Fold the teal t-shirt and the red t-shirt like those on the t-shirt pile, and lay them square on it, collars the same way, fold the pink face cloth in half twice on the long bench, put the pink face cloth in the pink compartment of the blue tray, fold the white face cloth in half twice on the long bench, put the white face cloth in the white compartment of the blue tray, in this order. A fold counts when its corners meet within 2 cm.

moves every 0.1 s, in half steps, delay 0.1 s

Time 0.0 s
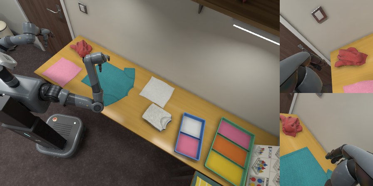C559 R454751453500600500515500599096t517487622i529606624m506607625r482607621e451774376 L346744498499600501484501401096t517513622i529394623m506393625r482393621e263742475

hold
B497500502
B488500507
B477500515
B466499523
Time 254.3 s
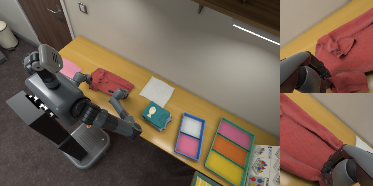C559 R497817419494599490548511587000t517545620i524556624m506555624r487551621e517742320 L421812448497599489478489403000t517452619i525441625m506442623r487446621e328742443

R505492507484500508500 L512476521484512504500r500501500
R505492507482500509500 L514478527483514506500m500510496
R503494509483500511500 L517480530481514507500
R507496512481500511500 L521484535479516508500
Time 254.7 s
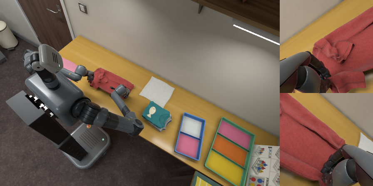C559 R497816420488597478547524585000t517545620i524557624m506555624r487551621e519740325 L423807452492597478470476408000t517452619i525440625m506442624r487447621e329737448

R509496512479500512500 L523488540477518508500i498523490
R507496514479500512500 L525492544476518511500
R505498513479500512500 L525496544476518511500t505476486
R504498511478500510500 L523498540480516509500
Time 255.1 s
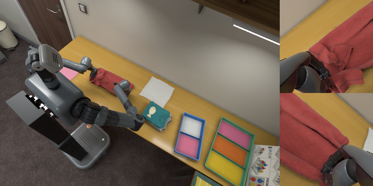C559 R498815422480591464544541580000t516546620i524557624m506555624r487551621e520738333 L428805460481591463461459418000t517452619i525441625m506442624r487447621e335734454

R506500511482500509500e500490540 L519502535482514509500
R506502511484500508500 L516506532484512508500
R505502509486500507500 L516508532486512507500
R505504507486500507500 L518512532488512509500
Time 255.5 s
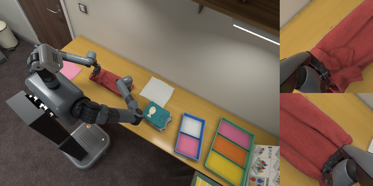C559 R499815424474584452541555573000t516546620i524557624m506556624r487551621e520736342 L431806467471584454456445429000t517452619i525441625m506442624r487447621e344733459

R505504509486500507500 L517514530488512509500
R505506509486500507500i498480491 L517516528486512509500
R505504509486500509500 L517520528486512509500m500510495r500501500
R505506507486500507500m500489495 L516522526487512511500
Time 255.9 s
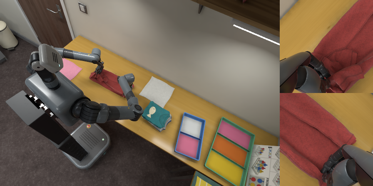C559 R500816425469576443537565567000t516546620i524556624m506556624r487551621e518737349 L435809474461576449454436439000t517452619i525441625m506442624r487447621e354735462

R505506509486500507500 L515522524489510510500
R503504508489500506500 L511520519492508507500
R502502506493500505500 L507514512493506505500
Rr500499500 L502506506
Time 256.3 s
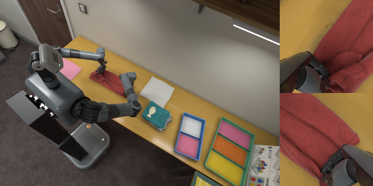C559 R501816427465569437533572560000t516546620i524556624m506555624r487551621e516737355 L437813478453569446454428448000t517452619i525441625m506442624r487448621e365737463

hold
hold
hold
hold
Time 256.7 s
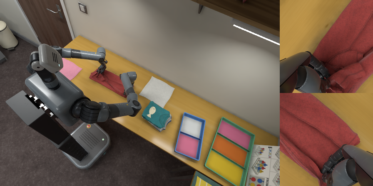C559 R501816427465568436533573560000t516546620i524556624m506555624r487550621e515737357 L437813479452569445454427449000t517452619i525441625m506442624r487448621e367737463

hold
hold
R503498503 L505500507
R507498508 L510500516
R510500516 L518498525
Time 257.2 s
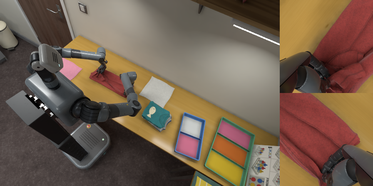C559 R501816427465568436533573560000t516546620i524556624m506555624r487550621e515737357 L437813479452569445454427449000t517452619i525441625m506442624r487448621e367737463

R509502520 L519498534
R509500518 L517498530
R505498513t505526486 L514496520
R504496505501500497500t504518492i499485494m500492497r500502500 L506494511504500499500t503484492i499518493m500508497r500498500
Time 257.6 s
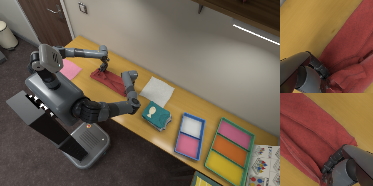C559 R503816431465568436533573560000t516546620i524556624m506555624r487550621e513737360 L441813485452568445455427449000t517452619i525441625m506442624r487448621e374737463

R500494500505500496500t502502500i500495498m500499499r499506500 L499492504507500495500t501501500i499507497m500502499r499494500
R499494498509500495500t501485503i501507500m500508500r499513500 L498492501508500493500t500517504i500496500m500494501r499492499e477492506
R499492498512500493500t500489503i500502500m500503500r499506500 L500492500510500492500t500515504i500500499m500498500r499494500
R499492496516500492500t500483503i501507500m500508500r499508500 L500492494515498488500t500520504i501493500m500492501r499491500
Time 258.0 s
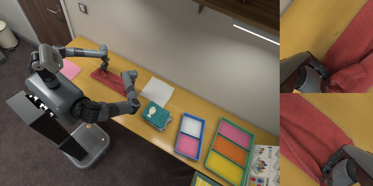C559 R504816431466571438535570562000t517543621i525558624m506558624r487557621e514736359 L442812487454572448452430446000t517456620i525441625m506441624r487443621e372736464

R498490494521500488500t500493501i500503500m500503500r500503500 L499494485518498485500t500507501i500498500m500498500r500496501
R497490491525500487500t500492500i501507500m500507500r499508500e522494449 L495496476521496482500t500507500i501493500m500493500r499493500
R497490491529500485500t500499499i500502500m500501500r500502500 L495496470524494478500t500500499i500498500m500499500r500498500
R496494489530500483500t500495500i501506500m500506500r499506500 L495496470528492477500t500505500i501493500m500494500r499494500
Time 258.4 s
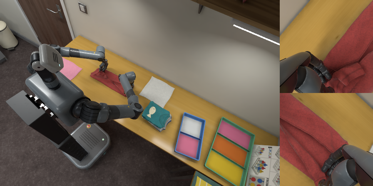C559 R504814431473582450540557572019t517529624i525564624m506564624r486564621e518736350 L442811485463582457447443437020t517472624i525436624m506435625r486435621e362735464

R494496489530500483500t500498500i500502500m500502500r500502500 L496496472528492477500t500502500i500498500m500498500r500498500
R496498489532500484500t500492500i501507500m500508500r499507500 L497498474528494477500t500507500i501493500m500493500r499493500
R496500489532500484500t500490500i501509500m500509500r499509500 L496502478528496479500t500509500i501492500m500491500r499491500
R496500489532500482500t500492500 L495504481528496479500
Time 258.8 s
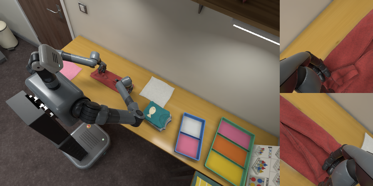C559 R503813430484594471546533583029t517524623i526569624m506570625r485570621e520737338 L442811480480595475443468425029t517476623i526430625m506430625r485430621e349737460

R496500489532500482500 L493506481528496479500
R496502489532500482500 L492508484528496479500
R494506489530500483500 L493510486528496479500
R497506491531500485500e480520456 L493510486528496479500e471520466
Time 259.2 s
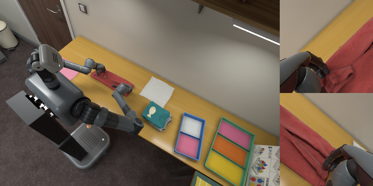C559 R503813428497600494548507587044t517517623i526577624m506577625r485578621e519740326 L442811477496600495442494419044t517484623i526423625m506422625r485422621e340740453

R499506492529500485500e479520459 L494510489527498481500
R500506494523500487500e480520469 L495510493522498485500
R499506498517500489500 L499508496517498489500
R505504507512500493500 L505504507512500491500
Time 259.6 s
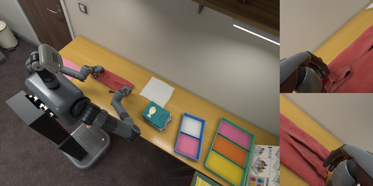C559 R502814427508599514548484586045t517516623i526577624m506577625r485578621e514745317 L441813475509599514444517419045t517484623i526423625m506422625r485422621e335745447

R507504514509500495500 L509502518507500495500
R512504521 L514502527504500499500
R514502527504500499500 L518502532504500499500
R515500531 L521500535503500497500
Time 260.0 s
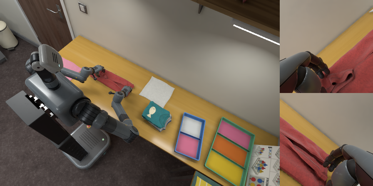C559 R504815430512597521547476585045t517516623i526577624m506577625r485578621e512747317 L443813478513597521445524420045t517484624i526423625m506422625r485422621e336747445

R515500529502502499500 L521500535
R515500531 L522498537
R517502530e503498526 L523496540
R517502530 L527496545
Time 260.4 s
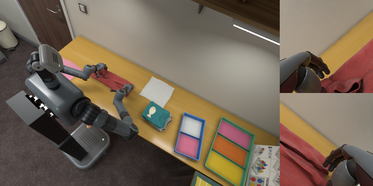C559 R507815437513597522547475584045t517516623i526577624m506577625r485578621e512749322 L448813486514597522445526420045t517484624i526423625m506422625r485422621e340748447

R520500531 L527498545e531496521
R517500530 L526498542
R514500527 L525498538
R512498521 L517496528
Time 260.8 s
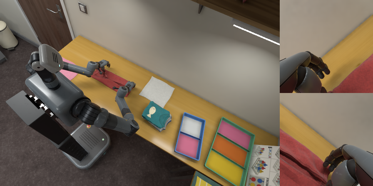C559 R511815443513597522547475584045t517516623i526577624m506577625r485578621e513749328 L454813495514597522445526420045t517484624i526423625m506422625r485422621e347747451

R508496516 L511492517500500500500m500501500r500501500
R502488512496500501500 L503486508497500503500
R497478510491500505500t500501500i500499500m500499500r500499500 L500478500491500505500t500499500m500501500
R493466511486500507500 L497468497486500509500i500501500r500501500
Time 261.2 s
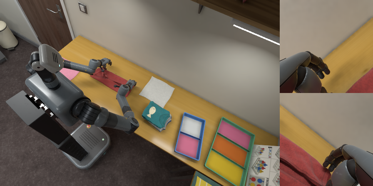C559 R513814447512597521547476585045t517516623i526577624m506577625r485578621e513748331 L456811499513597521445525420044t517484623i526423625m506423625r485423621e350747453

R491460512483500511500t500502500i500498500m500498500r500498500e527460533 L494460496483500513500t500498500i500502500m500501500r500501500
R490454512479500512500t500505500m500499500r500495500 L494456496481500513500t500495500r500501500
R491452512478500510500t500501500m500499500r500499500 L492456496481500513500t500499500m500501500r500501500
R492460507484498508500t500504500i500498500m500499500 L494464496485500512500t500496500i500502500m500502500r500501500
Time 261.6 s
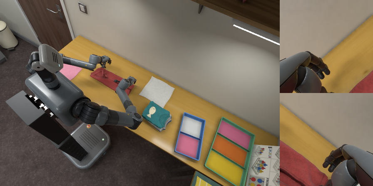C559 R511806449505599509549490587041t517519623i526576624m506576624r485575621e518741338 L455804498506599509444511418041t517482624i526424625m506424625r485424621e350740458

R493472505489500506500t500499500i500499500 L497476497488500509500t500501500i500501500m500501500
R496484501493500505500 L499488498
R498494501t500498500 Li500499500
hold
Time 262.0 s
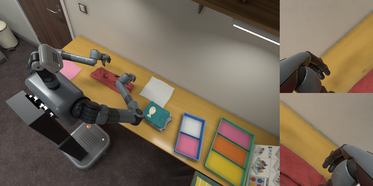C559 R509800450500600500548500587038t517520623i526575624m506575624r485576621e520736342 L454798497500600501443501417039t517481624i526426624m506425625r485424621e351736461

hold
L496498501498506501500
L492498503498512501500
L486494507497520503500e484470510
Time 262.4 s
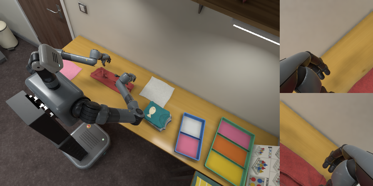C559 R509800450500600500548500588039t517519623i526575624m506575624r485576621e520736342 L454798497499600500442500418040t517481624i526425625m506425625r485425621e350735461

L479494512495526504500
L476492515494530507500
L475494513494532507500
L476492517494534507500
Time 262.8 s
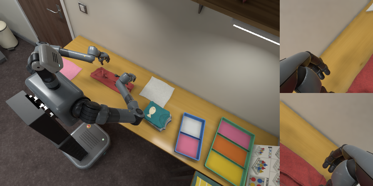C559 R509800450500600500548500588039t517519623i526575624m506575624r485576621e520736342 L449797499496600498428495430040t517481624i526425625m506425625r485425621e347728463

L476494517494534507500
L476492515496532506500
L475494513496532508500
L477494513496532508500
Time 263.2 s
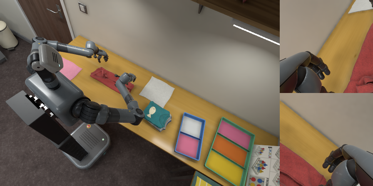C559 R509800450500600500548500588039t517519623i526575624m506575624r485576621e520736342 L444796502490599496414489450040t517481624i526425625m506425625r485425621e345721465

L481494511496530508500
L485496506498524505500
L489496504499516503500
L494496502499508503500
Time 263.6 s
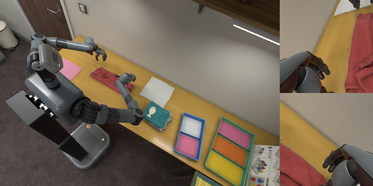C559 R509800450500600500548500588039t517519623i526575624m506575624r485576621e520736342 L440795505485599496406484470040t517481624i526425625m506425625r485425621e345716466

hold
hold
L500500500
Rt500499500i500501500m500501500 L499502498500498500500t500502500i500498500m500498500r500498500
R496502499 L497504491501492497500
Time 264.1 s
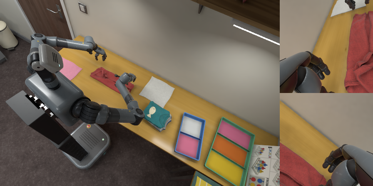C559 R509800450500600500548500588039t517519623i526575624m506575624r485576621e520736342 L439794505483599496405483474040t517481624i526425625m506425625r485425621e345716467

R490504497t500497500i500503500m500503500r500502500 L495510481502484495500t500503500i500498500m500497500r500498500
R483506494m500502500 L495516468504474492500t500505500i500496500m500496500r500496500
R478510493t500497500i500503500m500502500r500503500 L494520460505468490500t500503500i500498500m500498500r500498500
R477512496m500502500 L495522457506466487500t500506500i501494500m500494500r499494500
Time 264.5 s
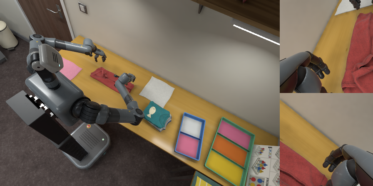C559 R507801450500600500548500588044t517517623i526577624m506577624r485577621e520737342 L438797501487599496408486463046t517484624i526422625m506422625r485422621e342717465

R478514497t500498500i500502500m500503500r500503500 L498524460507466489500t500502500i500498500m500498500r500498500
R478514499t500498500i500502500 L496526461505466492500t500506500i501494500m500494500r499494500e478538476
R482516498t500498500i500502500m500502500r500502500 L493528464505464492500t500502500i500498500m500498500r500498500e482540475
R487518498t500498500 L496532467505464492500t500505500i500495500m500495500r500495500
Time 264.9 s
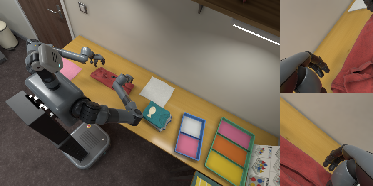C559 R502804449500600500548500588049t517514623i527579624m506580625r484580621e518740342 L438801493495600498420495440055t517489624i527417625m506417625r484417621e336724460

R489524498 L500536477504466494500t500504500m500496500
R491532499 L502540487503470497500
R497538499 L501542496502474499500
R502538499e492510503 L498542501501480502500
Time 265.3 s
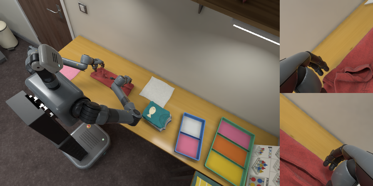C559 R500809449500600500548500588052t516513623i527580624m506581625r484581621e516742342 L438809488500600501437501422065t517494624i527413625m506412625r484413621e335735454

R501534497e492508503 L498536501501486502500
R499528498e492508503 L498530501
R500522500 L498524501
R500518500 L500518500
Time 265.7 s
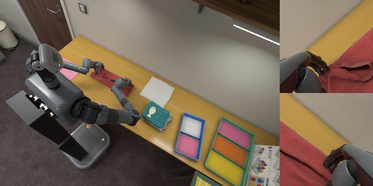C559 R500816448500600500548500588052t516513623i527580624m506581625r484581621e514745343 L437817488499600501447501416066t517494624i527413625m506412625r484412621e338741451

R500514500 L502516499
R500510500 L500512500
L499508498
R500502500 Li500499500
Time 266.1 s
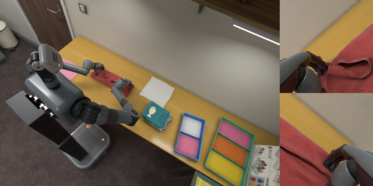C559 R500819448500600500548500588052t516513623i527580624m506581625r484581621e513746343 L437820488500600501446501416066t517494624i527413625m506412625r484412621e339743451

Rt500499500i500502500m500502500r500502500 Lt500502500i500498500m500498500r500498500
R503502501 Li500498500
Rt500498500i500503500m500503500r500502500 Lt500502500i500497500m500497500r500497500
Rt500496500i500503500m500504500r500503500 L500502500498500501500t500504500i501494500m500495500r500496500
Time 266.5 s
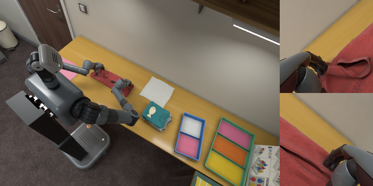C559 R500820448500600500548500588053t516512623i527582624m506582624r484582621e513746343 L437820488500600502446501416068t517496624i527411625m506411624r484411621e339743450

Ri500503500m500504500 Li501493500m500494500
Rt500497500 L501502502
Rt500498500i500502500m500503500r500502500 Lt500503500i500495500m500496500r500497500
Rt500496500i500504500m500506500r500504500 Lt500505500i501493500m500493500r500495500
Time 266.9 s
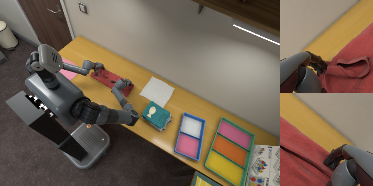C559 R500820448500600500548500588060t516509623i527585624m506586624r484585621e513746343 L437820488500600501446501416077t517499624i528406625m506405624r483407621e339743450

R501502502m500506500 L501504502i501493499
hold
Rt501497500i500502500m500504500r500502500 Lt500504500i501495499m500495500r500496500
Rt501494500i500505500m500506500r500504500 L501502502t500505500i501494499m500494500r500495500
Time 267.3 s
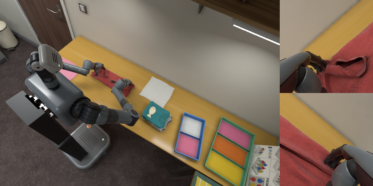C559 R500820449500600500548500588067t516506624i527588624m506591624r484588621e513746344 L437820488500600501446501416088t516503624i529399624m506399624r483403621e339743450

hold
Rt500495500
Rt500495499i500503500m500504500r500503500 Lt501504499i500498499m500497500r500497500
R501502502t500495499i500503500r500503500 L501500502m500496500r500496500
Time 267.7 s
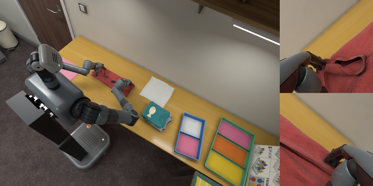C559 R500820449500600500548500588077t517500624i528592624m506596624r483592621e513746344 L437820488500600501446501416096t516508623i529394623m506394624r482398621e339743450

Rt500496500
Rt500500501i500502500 Lr500499500
Ri500503501m500501501r500502500 L499502503t500502499i500496498r500499500
R501500502i500502500 Lr500499500
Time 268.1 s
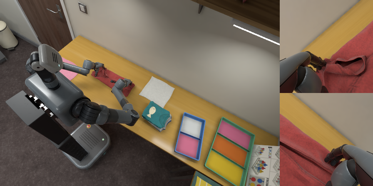C559 R500820449500600500548500588084t517496623i528595625m506598624r483595621e513746344 L438820488500600501446501416096t517511622i529395624m506391625r482394621e339743450

Rt500501500i500501500m500500501r500501500
Rt500505501i500498500m500499500r500496500 Li500495498m500500499
Rt500514501i500493501m500496500
Rt500522501i499488502m500493500 Lm500501499
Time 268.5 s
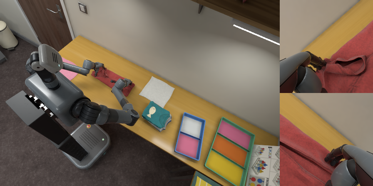C559 R501820449500600500548500588082t517498624i528597625m506598625r483595621e513746344 L437820488500600501446501416096t517513622i529394624m506391624r482393621e339743451

Ri499490501r500498500 Lm500501500
Rt500508500i500494500r500497500 Lm500502501
Rt500498499i500498499m500497500r500496500 Li500498499
Rt500495499i500500499r500495500
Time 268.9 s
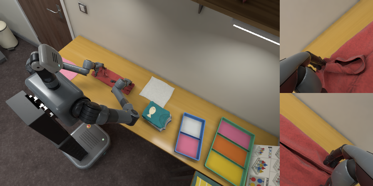C559 R500820449500600500548500588055t517517625i527586626m506591625r483591621e513746344 L437820488500600501446501416096t517513621i529392623m506391624r482393621e339743451

Ri500499499m500496499r501494500
Ri500498499m500496499r501493500 L502500499i500498499
Rm500496500 Lm500502500
R500498500m500497500r500496500 L500498500m500502501
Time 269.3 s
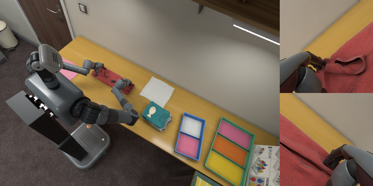C559 R501820449500600500548500588057t517513624i527585625m506588624r484584621e513746344 L437820488500600501446501416096t517513621i529394623m506392624r482393621e339743451

R500490500500498500500i500499500r500497500 L500492500500502500500
R499480498500494500500m500498500 L501482502500504500500
R497470497500490500500t500499499r500498500 L501472504500506500500i500498499m500499500
R497464497500488500500t500496499i500502500m500501500r499506500 L502464506500506500500
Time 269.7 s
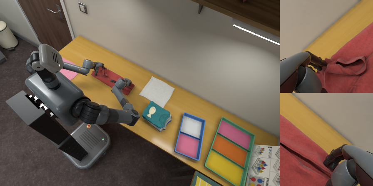C559 R501818449500600500547500588055t517512624i527583625m506585624r484580621e514745343 L437818489500600501445501416096t517513621i529395624m506394625r482393621e339742451

R499462498500486500500t500490499i501508500m500507500r499512500 L500464506500508500500i500498499
R499464498500484500500t500494500i500504500m500504500r499508500 L503466508498512501500t500499501i500499500m500501500r500501500
R502466495498480501500t500491500i501507500m500507500r499509500 L505466509498516501500
R505470490496476501500t500497500i500502500m500502500r500503500e527458492 L507466514498522501500t500496501i500501500m500504499r500504500e498458524
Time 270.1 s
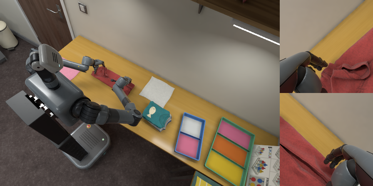C559 R500810448500600500537500593067t517505623i527589625m506589624r484589621e518740342 L438811490500600501440500420096t517513622i529397625m506393625r482393621e337737453

R510470486494474502500t500497500i500503500m500503500r500503500 L506470517497526503500t500496501
R513472483494472502500t500502500i500499500m500499500r500498500 L506472521495530504500t500494502i500505501m500503500r500504500
R513476478492472503500 L508474521495532504500t500495501i500502500r500504500
R514478476492472501500t500505500i500496500m500495500r500496500 L508474521496532506500t500486502i500506501m500503500r501506500
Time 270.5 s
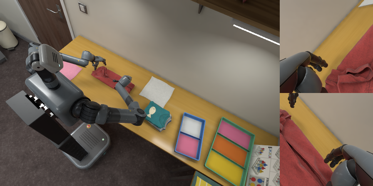C559 R502804445500600497519503598073t517502623i528591625m506592624r483592621e523731339 L439805493498600499426497433094t517509623i529399625m506397624r482398621e337728459

R514480476492472501500t500509500i500495500m500497500 L508476521496532506500t500495500i500503500m500505500r500503500
R513482478492472501500t500502500i500499500r500499500 L506478521496532506500t500498499i500504500m500509500r500505500
R513482478492472501500t500501500i500499500r500496500 L506478521498532505500t500500499i500503499m500505500r500505500
R513482476489472500500t500511500i500493500m500496500r501493500 L506480521498534505500t500497500i499507500m500505500r501509500
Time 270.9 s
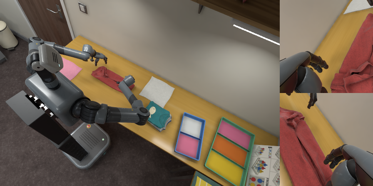C559 R505799440501600491498509600063t517509623i527587625m506588624r484588621e527721337 L441800498493600497412492453080t517500624i528404625m506403625r483403621e340720463

R513482478491472499500t500502500i500498500m500498500r500499500 L506482521498532507500t500495500i500504500m500505500r500505500
R512484481491476499500t500504500i500495500m500495500r500497500 L507484519498528505500t500495500i500505500m500505500r500505500
R511488483494482500500i500497500m500495500r500496500 L507488514498524505500t500496500i500504500m500505500r500505500
R506492487496488499500t500501500m500495500 L503494509499516504500t500496500i500504500m500505500
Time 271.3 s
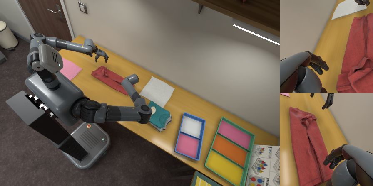C559 R508796435504599485478515596055t517513624i527584625m506585624r484585621e529713337 L442796502488599498404488475069t517496624i527410625m506410625r484411621e345715467

Rt500507500i500496500m500498500 L501496504t500492500i500504500m500502500r500502500
Rt500501500i500499500m500499500 Lt500481499i499510500m500505500
R500500500500500500500t500499500m500499500 Lt500499500i500501500m500501500
Lt500505500m500501500
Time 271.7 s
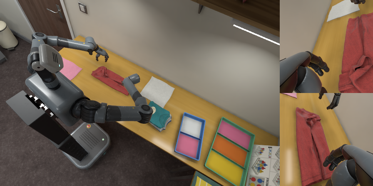C559 R509795434505598483473517595047t517517624i526579625m506581625r484580621e529712337 L442795503486599498403486482054t517486624i527417625m506414625r484415621e347714467

hold
hold
R499500503502504499500 L504502492499496498500
R497502510503510501500e499502504 L509504484501490496500t500502500i500499500m500499500
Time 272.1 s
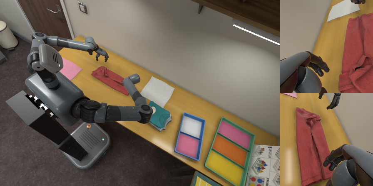C559 R509795434505599484473517595049t517514624i527580625m506580625r484580621e529712337 L442795503486599498403486481058t517490624i527416625m506415625r484415621e347714467

R494506517507518502500 L516508469502482495500
R492510524509524501500t500501500 L522510456502476493500i500499500r500499500
R488514526511528502500i500499500m500499500 L527514445504472492500
R489514528513532502500m500499500r500499500 L528516443504468492500t500501500i500499500m500499500
